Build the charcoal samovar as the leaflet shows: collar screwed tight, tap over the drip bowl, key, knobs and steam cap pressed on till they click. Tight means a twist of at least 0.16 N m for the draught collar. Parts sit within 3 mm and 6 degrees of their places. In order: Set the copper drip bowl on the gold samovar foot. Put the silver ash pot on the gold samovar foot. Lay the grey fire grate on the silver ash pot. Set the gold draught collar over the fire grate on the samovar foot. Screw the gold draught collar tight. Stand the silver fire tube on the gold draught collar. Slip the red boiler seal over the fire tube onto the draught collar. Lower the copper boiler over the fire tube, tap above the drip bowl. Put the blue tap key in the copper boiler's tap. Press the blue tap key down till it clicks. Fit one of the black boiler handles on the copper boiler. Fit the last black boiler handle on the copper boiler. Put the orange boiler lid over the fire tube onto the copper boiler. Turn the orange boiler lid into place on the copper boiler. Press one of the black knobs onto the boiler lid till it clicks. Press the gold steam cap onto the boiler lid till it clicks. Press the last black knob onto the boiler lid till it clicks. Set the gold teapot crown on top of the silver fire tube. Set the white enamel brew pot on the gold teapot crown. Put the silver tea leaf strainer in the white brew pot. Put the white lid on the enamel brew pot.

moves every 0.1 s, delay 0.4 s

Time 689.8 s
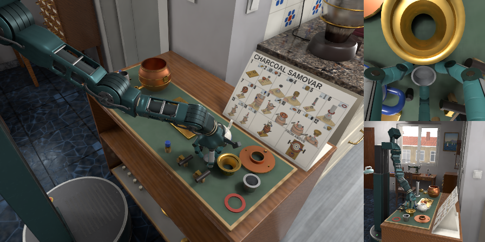C542 R524687405500600500413500451043t500471652i525515653m474515652e446619414

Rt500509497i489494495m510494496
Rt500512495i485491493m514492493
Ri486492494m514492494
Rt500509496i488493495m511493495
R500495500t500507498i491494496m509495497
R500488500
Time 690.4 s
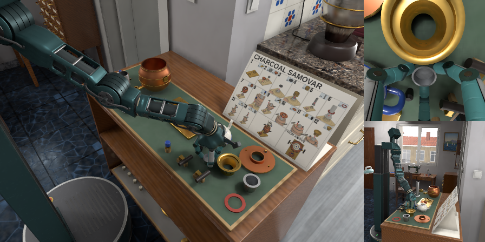C542 R524687405500600500413500451037t500474652i522513652m476514652e446619414

R500484500
R499484500
R500488501
hold
hold
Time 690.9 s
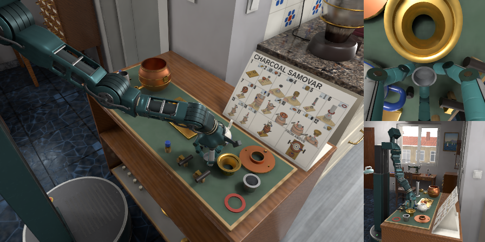C542 R524685405500600500413500451036t500474652i522513652m477513652e446619414

hold
R493493502500498500500
R484487506500495499500
R474484518500490499500
R469483533501485500500t500509496i489493495m511493495
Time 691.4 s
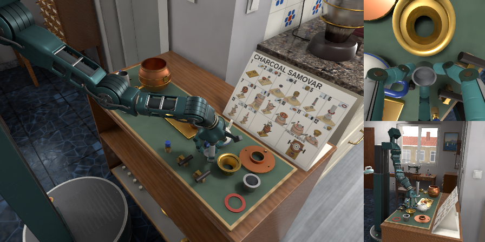C542 R524680405500600500413500451036t500474652i522513652m477513652e445620415

R472487547500482501500t500510496i487492494m513492494
R478493554500481502500t500511496m513492494
R481498558500481502500m513492494
R482499559500481502500i487492494
R482500559501481501500t500509496i489493495m511493495
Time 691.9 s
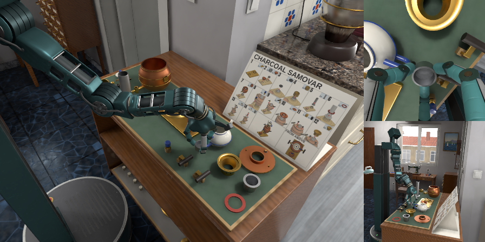C542 R514674413502600501421502439036t500474652i522513652m477513652e437631418

R483499558501482501500t500510496i487492494m512492495
R482500559501482501500t500509496i489493495m511493495
R483501557501482500500t500507497i491494496m509494496
R485501551501484500500m509494496
R488500542501486500500t500507498m509494497
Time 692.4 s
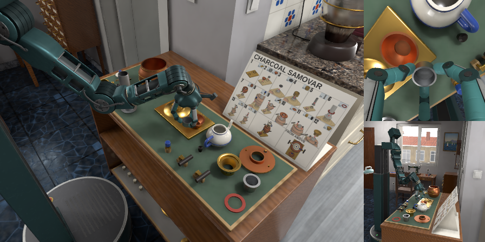C542 R504672443500600500447500415035t500474652i522513652m477513652e433638431

R491500531501490501500m509494497
R494501519500494500500
R498500509500497500500
hold
hold
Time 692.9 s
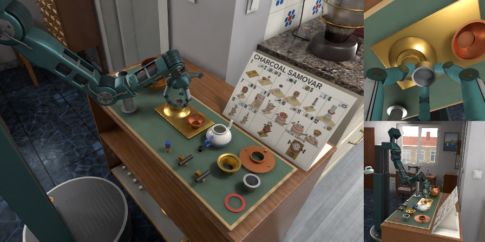C542 R495672471500600501475500403036t500474652i522513652m477513652e431639444

hold
hold
R499504499
R499509499
R500511499
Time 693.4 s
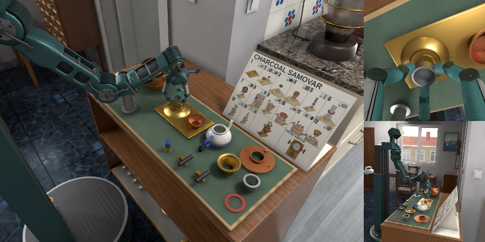C542 R494672476499600501481500402036t500474652i522513652m477513652e431638446

R500511499
R500511499
R500509500
R500505500i491494496m509494496
hold
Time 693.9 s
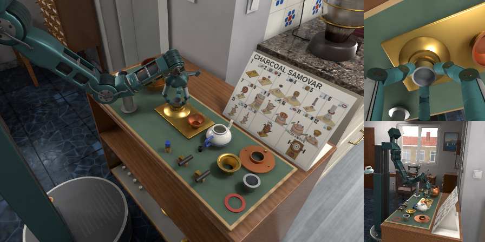C542 R494676476499600501481501402036t500474652i522513652m477513652e430639446

hold
Rt500506498i493495497m507495497
Rt500502499i498498499m502498499
Rt500499500i501500500m499500500
Rt500499500i501501500m499501500
Rt500498500i501501500m498501500
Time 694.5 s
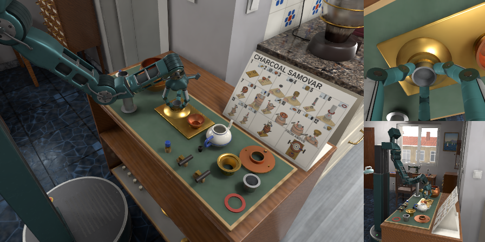C542 R494679476499600501481501402038t500473652i523513652m476514652e429640445

Rt500498500i502501500m498501500
Rt500494500i505503500m495503500
Rt500493500i507504500m495503500
hold
Ri503502500
Rm499501500
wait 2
R500498500
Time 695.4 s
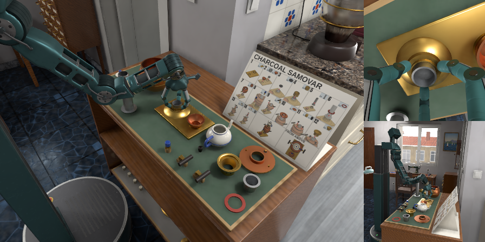C542 R494679476499600501481500402053t500465652i530517652m470517652e429640445

R500493500e500494500
R500486500e500486500
R500480500e500480500
R500475500e501478500
R500474500e501478500
R500477501e501479500
R500480500e500480500
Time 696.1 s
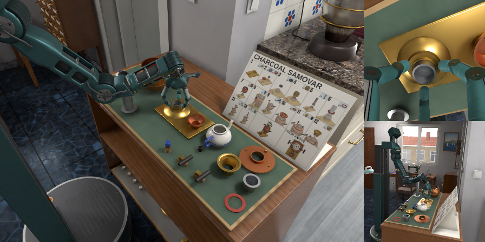C542 R494676476499600501481500402055t500464652i531518653m469518652e429637445

R500480500e500480500
R500480500e500480500
R499480500e500480500
R499480500e500480500
R500480500e500480500
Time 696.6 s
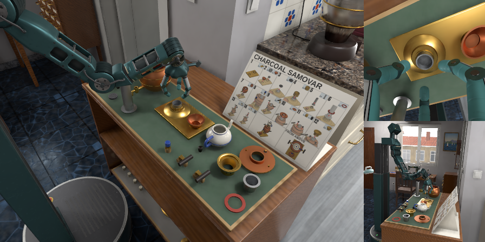C542 R494663476499600501481501402055t500464652i531518653m469518652e429626446

R500481500e500480500
R500482500e500480499
R500484500e499480499
R500489500e498484499
hold
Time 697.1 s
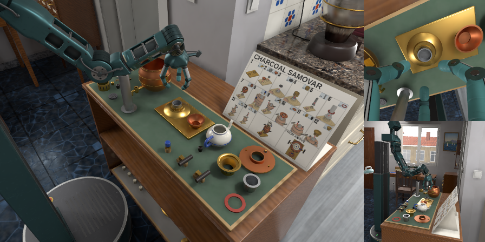C542 R494652476499600501481501402055t500464652i531518653m469518652e429615446

hold
hold
hold
hold
R489502507
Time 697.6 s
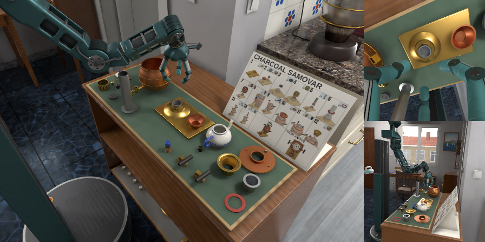C542 R494645476499600501481501402055t500464652i531518653m469518652e429606445

R476505514500501500500
R461509523500502500500
R450511529500502500500
R444513532499502500500
R443514532498501501500
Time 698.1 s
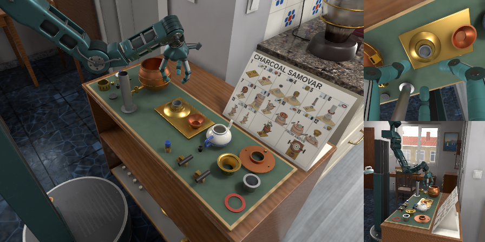C542 R492646477499600501481501402055t500464652i531518653m469518652e428607446

R442517528499498501500
R442521523500495500500
R443527516500492500500
R444531512501488500500
R445535509501485500500
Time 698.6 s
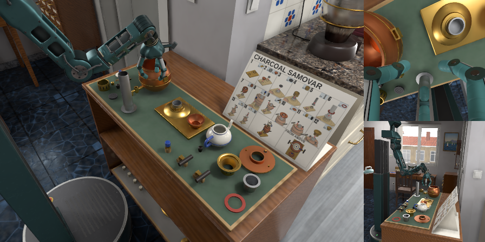C542 R466652492499600499478499403055t500464652i531518653m469518652e407618449

R448536507501485500500
R452534505501485500500
R459529504501487501500
R470522503501491501500
R482514502501494500500
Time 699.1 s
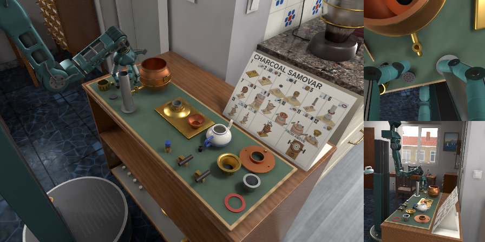C542 R436667501500600499495499400055t500464652i531518653m469518652e386625443

R492506501
R498502500
hold
hold
R500509501500500501500
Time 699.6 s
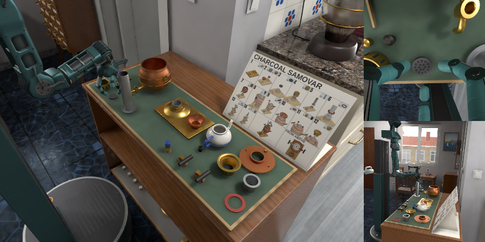C542 R417681503501600500516500401055t500464652i531518653m469518652e377626435

R500517502
R501517501
R500513500
R500507500
hold
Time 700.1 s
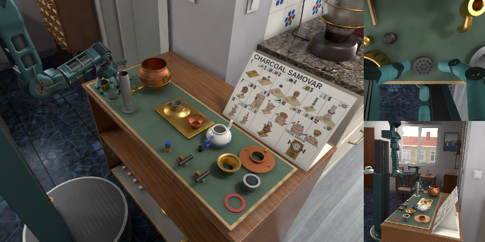C542 R416683503500600500516500401055t500464652i531518653m469518652e376626435

hold
R500500500t500503500i498499500m502499500
Rt500505500i496497500m504498500
hold
Rt500505500i496497500m504498500
